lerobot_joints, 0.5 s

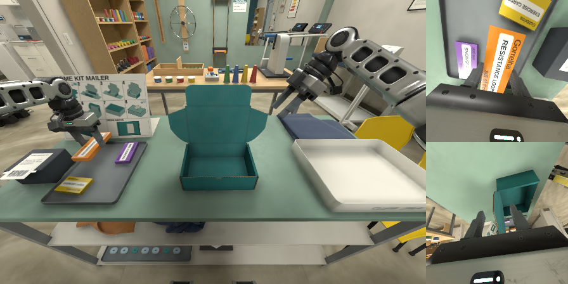R joints 87 38 -65 58 105 -98 -66, 563 -225 225, 0 52 -86, -100 0 0, 55. L joints 102 50 -119 54 108 -79 2, 536 458 95, 0 0 -100, -3 100 0, 56. Torso joints 326. Base. Head 0 40. Camera 125 0 448, 77 0 -64, 0 -100 0
{"right_j1.pos": 87.2, "right_j2.pos": 38.4, "right_j3.pos": -64.6, "right_j4.pos": 58.3, "right_j5.pos": 105.0, "right_j6.pos": -97.6, "right_j7.pos": -66.4, "right_grip.pos": 50, "left_j1.pos": 102.0, "left_j2.pos": 50.2, "left_j3.pos": -118.7, "left_j4.pos": 54.0, "left_j5.pos": 107.8, "left_j6.pos": -79.0, "left_j7.pos": 1.8, "left_grip.pos": 51, "t1.pos": 325.5, "forward.pos": 0.0, "left.pos": 0.0, "turn_left.pos": 0.0, "pan.pos": 0.0, "tilt.pos": 40.0}

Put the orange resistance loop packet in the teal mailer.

{"right_j1.pos": 87.2, "right_j2.pos": 38.5, "right_j3.pos": -64.6, "right_j4.pos": 58.4, "right_j5.pos": 105.0, "right_j6.pos": -97.6, "right_j7.pos": -66.4, "right_grip.pos": 50, "left_j1.pos": 104.3, "left_j2.pos": 52.5, "left_j3.pos": -118.2, "left_j4.pos": 65.0, "left_j5.pos": 105.3, "left_j6.pos": -78.7, "left_j7.pos": 3.9, "left_grip.pos": 40, "t1.pos": 325.6, "forward.pos": 0.0, "left.pos": 0.0, "turn_left.pos": 0.0, "pan.pos": -0.1, "tilt.pos": 40.0}
